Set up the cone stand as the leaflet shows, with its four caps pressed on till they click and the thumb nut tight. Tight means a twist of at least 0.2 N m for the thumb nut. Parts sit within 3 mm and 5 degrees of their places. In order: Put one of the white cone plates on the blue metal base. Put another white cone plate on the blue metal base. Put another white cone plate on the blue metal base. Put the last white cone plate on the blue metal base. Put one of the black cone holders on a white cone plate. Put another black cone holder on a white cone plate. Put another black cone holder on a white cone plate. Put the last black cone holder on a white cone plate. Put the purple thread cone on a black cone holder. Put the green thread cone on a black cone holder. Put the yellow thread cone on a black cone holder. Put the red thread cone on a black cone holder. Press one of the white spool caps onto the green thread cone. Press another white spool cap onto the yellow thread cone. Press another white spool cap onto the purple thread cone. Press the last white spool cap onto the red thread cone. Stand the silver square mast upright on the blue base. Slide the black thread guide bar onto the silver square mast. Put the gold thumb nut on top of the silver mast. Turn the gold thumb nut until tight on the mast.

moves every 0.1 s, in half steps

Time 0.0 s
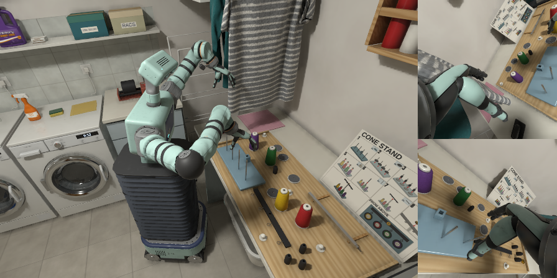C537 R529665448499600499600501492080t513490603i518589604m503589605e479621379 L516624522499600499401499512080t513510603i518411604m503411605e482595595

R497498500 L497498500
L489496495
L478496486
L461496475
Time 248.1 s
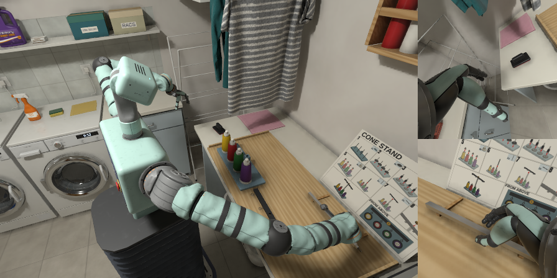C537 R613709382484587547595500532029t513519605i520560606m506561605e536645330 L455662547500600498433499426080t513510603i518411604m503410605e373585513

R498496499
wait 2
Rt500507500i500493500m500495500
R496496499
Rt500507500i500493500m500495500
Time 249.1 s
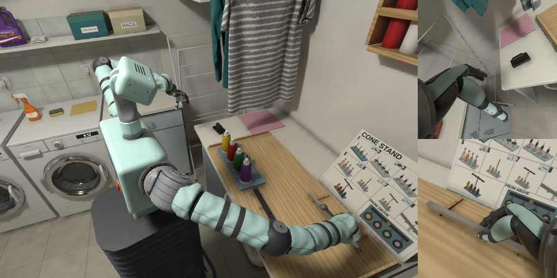C537 R613709382484587547595500532010t513528605i521549606m506552605e536645330 L455662547500600498433499426080t513510603i518411604m503410605e373585513

Ri499498499m500495500
Rm500494500
Ri500498499m500498499
Rt501508498i499496498m499498498
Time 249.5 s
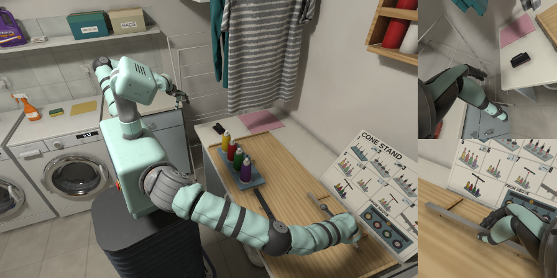C537 R613709382484587547595500532010t513525605i520548606m506547606e536645330 L455662547500600498433499426080t513510603i518411604m503410605e373585513

Rt501513496i499494498m499497497
Rt501517495i498493498m499495497
R499490502
R498478503t502514496m500494498
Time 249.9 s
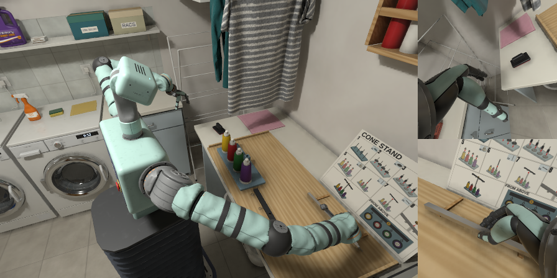C537 R613708382484587547595500532007t512528604i520548606m505548605e536645330 L455662547500600498433499426080t513510603i518411604m503410605e373585513

R491466516498496499500i499492497
R484458540495490494500m500493497
R475454563491482489500
R470452579488474486500e516456519
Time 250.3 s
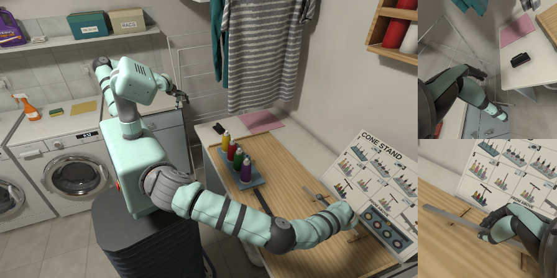C537 R611702388485589543593498537007t512528604i520547606m506548605e537638329 L455662547500600498433499426080t513510603i518411604m503410605e373585513

R469456584485472487500
R471462582483472486500
R472466576484470484500
R473468572486470485500
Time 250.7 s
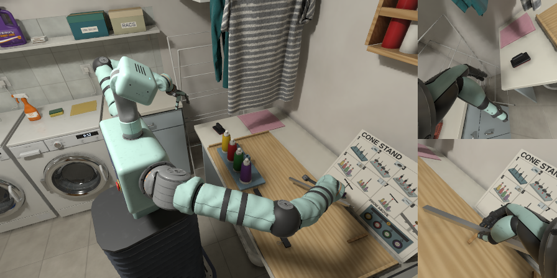C537 R605694406487595529582494556007t513528604i520547606m506548605e540631336 L455662547500600498433498426080t513510603i518411604m503410605e373585513

R473470569486470485500
R474470567486472485500
R472470563486472485500
R469472561486472485500
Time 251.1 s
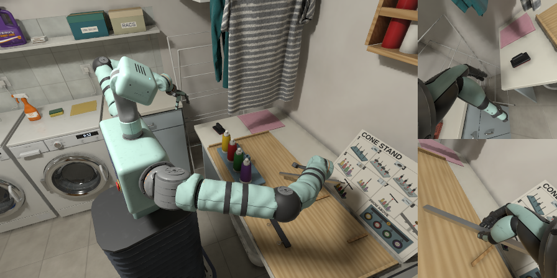C537 R600688422495599514565493576007t513528604i521547606m506548605e543627344 L455662547500600498433499426080t513510603i518411604m503410605e373585513

R470472559484470484500e506480543
R471472558484470484500
R468472556486472485500
R466474554486472485500
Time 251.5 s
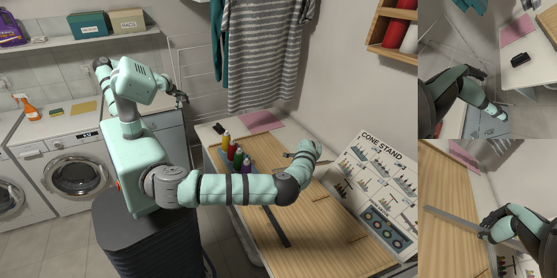C537 R595683433503600503547495588007t513528604i521547606m506548605e544623353 L455662547500600498433499426080t513510603i518411604m503410605e373585513

R464476553486472485500
R464474553486472485500
R464474553484472484500
R463474552484472484500
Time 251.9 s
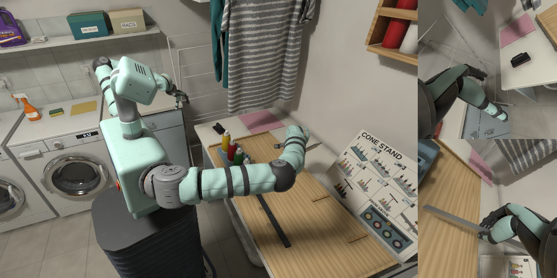C537 R587678446517598493524503597007t513528604i521547606m506548605e544620363 L455662547500600498433499426080t513510603i518411604m503410605e373585513

R459474550486472485500e494480550
R458474549486472485500
R455472549486470485500
R454472551486470485500
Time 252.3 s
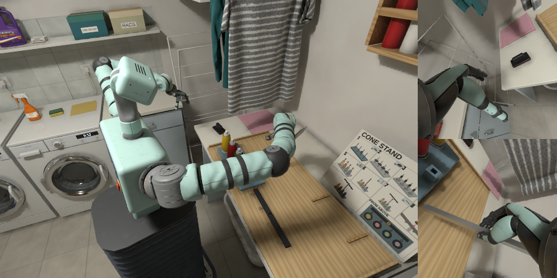C537 R579672458531594487503513599007t513528604i521547606m506548605e542616374 L455662548500600498433498426080t513510603i518411604m503410605e373585512

R451474551484472484500
R448474552484472484500
R448472552486472485500
R447472553486472485500
